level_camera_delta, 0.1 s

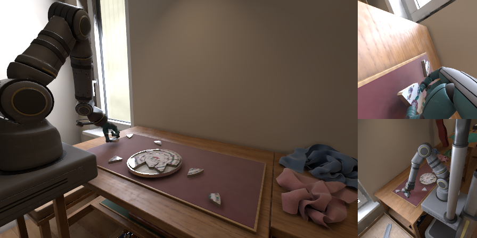R -310 286 769, 28 96 -9, 32 0 95, 17, tips 13 18 91, 14 59 92, 5 37 54. Base. Camera 1096, 0 22 98, 100 -1 0

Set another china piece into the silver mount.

R500495501500500500485t500505499i501494498m500500499 B500500500
